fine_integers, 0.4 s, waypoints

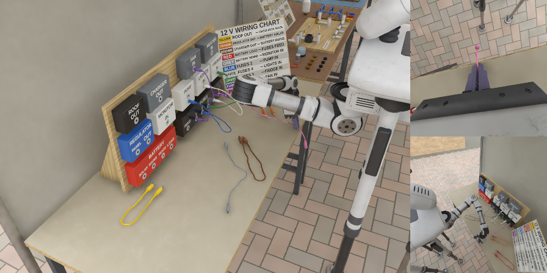R 460 -251 14, -27 1 -96, 3 100 0, 3. Base. Camera 145 1166 1051, 39 -69 -61, -88 -46 -4
45972,-25066,1449,-484,-28708,-92,315,0,0,0

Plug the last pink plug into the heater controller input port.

46365,-24057,11220,-1882,-28256,-228,39,-6,2,0
